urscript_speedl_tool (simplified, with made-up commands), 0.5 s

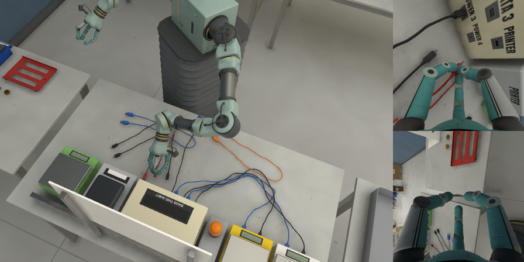R -516 1146 1218, -62 67 -41, 56 74 37, 27, tips 0 -21 146, 19 11 147, -18 11 147. L -118 1308 580, -16 71 -69, -16 -70 -69, 4, tips 0 4 144, 10 -5 146, -13 -6 146. Base. Camera 1369, 4 85 52, 100 -5 0

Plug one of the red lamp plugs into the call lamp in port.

right: speedl(in_tool([0.000, 0.000, 0.000, 0.00, 0.00, 0.00]), a=5)
right: rq_move(207)
right: set_thumb([0.000, 0.000, 0.000])
right: set_index([0.000, 0.000, 0.000])
right: set_middle([0.000, 0.000, 0.000])
left: speedl(in_tool([0.131, 0.006, -0.069, -0.06, -0.05, 0.05]), a=5)
left: rq_move(249)
left: set_thumb([0.000, 0.000, 0.000])
left: set_index([0.000, 0.000, 0.000])
left: set_middle([0.000, 0.000, 0.000])
set_base([0.000, 0.000, 0.000])
